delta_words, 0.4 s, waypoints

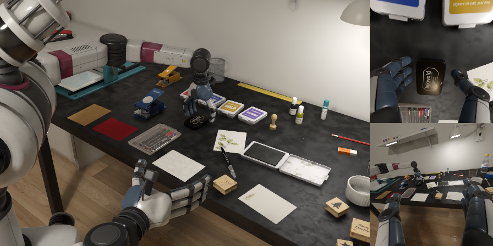R -27 522 638, 41 7 91, 90 10 -42, 126, tips 0 -75 145, 23 74 147, 0 74 147, -23 74 147. L 65 766 1318, 3 100 3, 76 0 -65, 83, tips 0 51 145, 23 -49 147, 0 -49 147, -23 -49 147. Camera 795, 0 52 85, 100 0 0

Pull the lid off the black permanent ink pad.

R right 0 L down 9 near 1 tipaway 0 close 36t500487500i500515500m500515500r500515500
